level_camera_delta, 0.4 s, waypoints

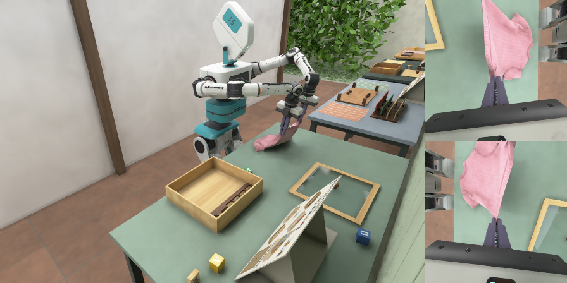R 372 625 1222, -11 99 9, 74 15 -65, 3. L 516 624 1388, -10 99 9, -75 -14 65, 3. Base. Camera 801, -1 48 88, 100 3 0

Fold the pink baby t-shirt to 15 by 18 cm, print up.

R501501500500500500503 L502501499500500500498 B500500500
